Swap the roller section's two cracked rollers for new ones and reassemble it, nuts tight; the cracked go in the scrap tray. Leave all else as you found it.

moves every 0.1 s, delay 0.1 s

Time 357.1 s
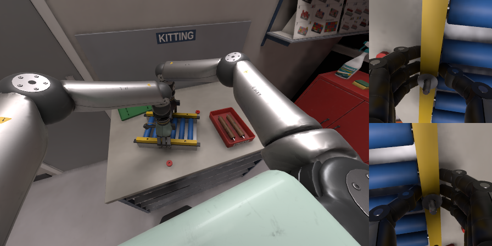C550 R477638387500599511506489599021t500480645i523518647m500518646r477518647e536543341 L473639338500599489506511599021t500520644i523482646m500482646r477482646e428535295 E478549

R500480498t500487499i500511500m500511500r500511500 L500480498i500490501r500489501e502486498
R502473499t500492500m500508500 L500472497m500493501r500493501
R505470500500499499500i500504500 L500468496
R508477502500492499500 L501470492t500501500i500498500
R510485504499483500500e507488499 L501475488500497500500m500499500
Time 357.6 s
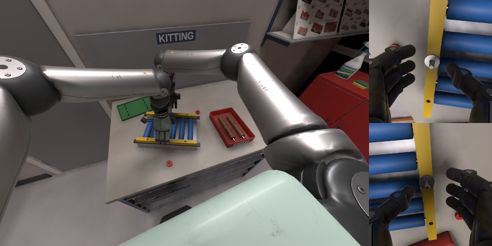C550 R478626387500599512504488599044t500468645i523530647m500530646r477530647e538537341 L474626337500599490506510599043t500532645i523471647m500471647r477470647e427528293 E478549

R515492507498471500500e511490499 L501484487501484500500e492487494
R519495508498462499500e512492500 L501493487502470500500e487495495
R522499509499458499500e512494500 L502499485502462501500e481508498
R523502510499456499500e510495500 L502502482502457501500e480511498
R526504511498456499500e507497500 L502505479502456501500e484504496
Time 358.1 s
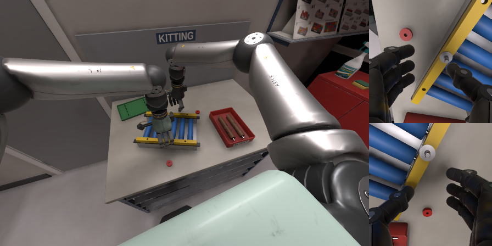C550 R488624392495600507443491582044t500468645i523530647m500530646r477530647e545531340 L475621330503600493459507591044t500532645i523470647m500470647r477470647e419523291 E478549

R526502511499457499500 L502506477502456502500e487504497
R527503510499457498500e502503501 L503507476502455502500e492506499
R526504511500456498500e499510502 L503507476501455502500e497502500
R525504512500456498500e496510502 L503508480501457503500e499504501
R525503512500456498500e494509502 L502511483500461503500e504507503
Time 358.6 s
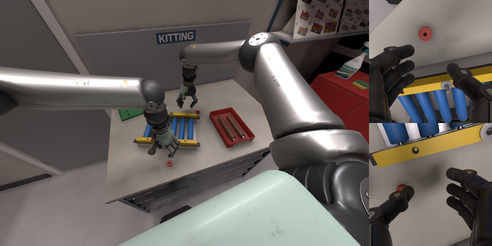C550 R502626399495600501401495513044t500468645i523530647m500530646r477530647e550531341 L476625319502600499405502530044t500532645i523470647m500470647r477470647e413525289 E478549

R524503511500456498500e494509502 L502517486500474501500e506502502
R525504511501456498500e493510502 L501522490500488500500
R524505510502457498500e495510502 L500526494500496500500
R523506510502459498500e496511502 L499528497
R517510507501469498500e496513502 L499518498
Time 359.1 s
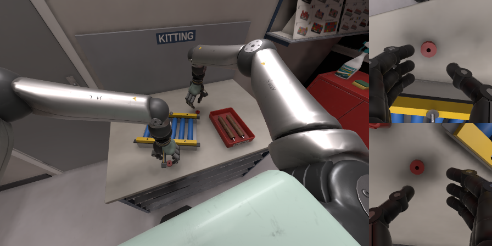C550 R515629405498600499419498442044t500468645i523530647m500530646r477530647e549535341 L477635314500600500400500498044t500532645i523470647m500470647r477470647e416529291 E478549

R510513503501480499500e497514502
R505520500501490500500e495518501
R501522500e493523502
R500516498
hold
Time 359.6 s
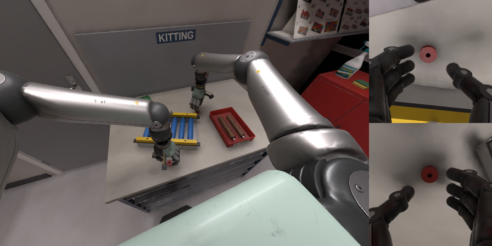C550 R520639408499600500443499418044t500468645i523530647m500530646r477530647e549542342 L477639313500600500400500498044t500532645i523470647m500470647r477470647e416532292 E478549

hold
hold
hold
hold
R501510498500500499500 L502511499
R501520497 L503523498
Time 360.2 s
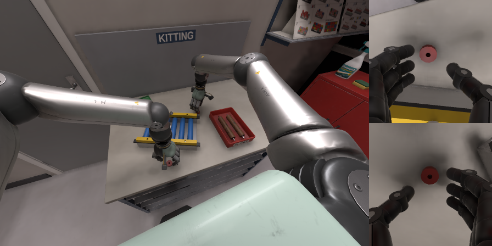C550 R521639408499600500443500418044t500468645i523530647m500530646r477530647e550544342 L477639313500600500400500498044t500532645i523470647m500470647r477470647e416532292 E478549

R501524497 L502526499
R500520498 L500521500
R500511497 L500511498
R500503497 L499503498
hold
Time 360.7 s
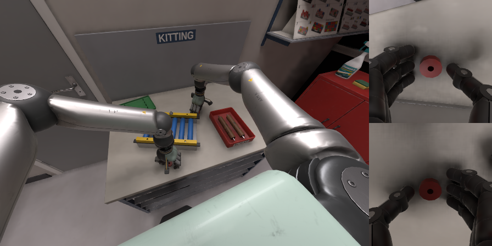C550 R521650408500600499443500418044t500468645i523530647m500530646r477530647e547550342 L478650313500600499400500498044t500532645i523470647m500470647r477470647e418540294 E478549

hold
Rt500502500i500498500m500499500r500498500 L500501499t500499500i500502500m500502500r500502500
R499500498t500506500i500495500m500495500r500494500 L500502499t500495500i500505500m500505500r500505500
Rt500509500i500491500m500492500r500491500 Lt500492500i500508500m500508500r500508500
R500500498t500511500i500489500m500489500r500489500 Lt500489500i500511500m500511500r500511500
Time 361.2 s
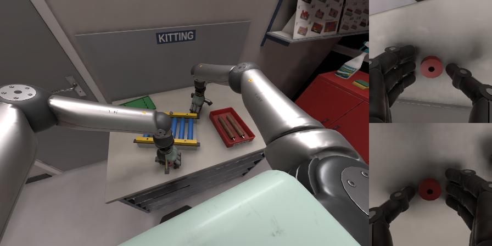C550 R521650408500600500443500418040t500471645i523527647m500528646r477528647e547551343 L478650314500600500400500498040t500530645i523472646m500472646r477472646e418540294 E478549

Rt500508498i500496499m500497499r500496499 Lt500494499i500503500m500503500r500503500
Rt500521492i500490497m500490497r500489497 L498502499t500481493i500510497m500510497r500510497
Rt500530486i500485495m500484495r500485495 Lt500470486i500515495m500516494r500515495
R500498498t500528486i500485495m500481494r500485495 L499500499t500469484i500517494m500519493r500517494
R499489498t500523489m500478493 L500491499t500473487i500513496m500523493r500513496
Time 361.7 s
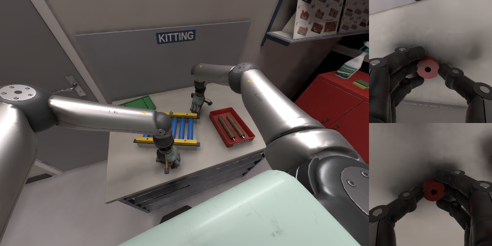C550 R521650408500600500443500418023t500485642i523511643m500526647r477512644e547551343 L478650314500600500400500498024t500517642i523487643m500475646r477488643e418540294 E478549

R499480497t500517493i500495499m500476493r500495499 L501481499t500479490m500530490
R498474497t500511496i500500501m500476493r500500501 L500475500t500486494i500502500m500530490r500502500
R496474494500499500500t500507498i500503502m500478494r500503502 L499474499t500491498i500498502m500527493r500498502e500483497
R493478494500495500500t500504500i500505503m500480495r500505503 L498475502t500495500i500495503m500525494r500495503e499481496
R492483494500488500500t500500501i500507503m500482496r500507503 L498477505500497500500t500498501i500494503m500522495r500494503
